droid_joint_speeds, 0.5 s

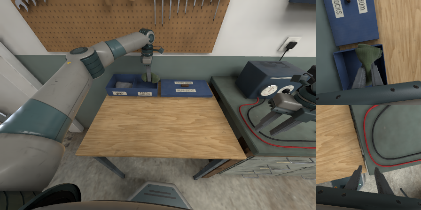R joints 92 79 -77 132 -79 101 -109, 407 -410 142, 0 0 -100, -29 -96 0, 42. L joints 94 16 -88 53 91 -95 -49, 777 141 114, -1 -1 -100, -100 -6 1, 15. Torso joints 604. Base. Head 6 46. Camera 135 8 530, 68 8 -73, 11 -99 0

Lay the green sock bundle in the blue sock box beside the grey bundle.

[0.00, 0.00, 0.00, 0.00, 0.00, 0.00, 0.00, 0.67, -0.01, -0.05, 0.02, -0.27, -0.03, 0.00, -0.20, 0.94, 0.000, 0.000, 0.000, 0.000, 0.00, 0.00]
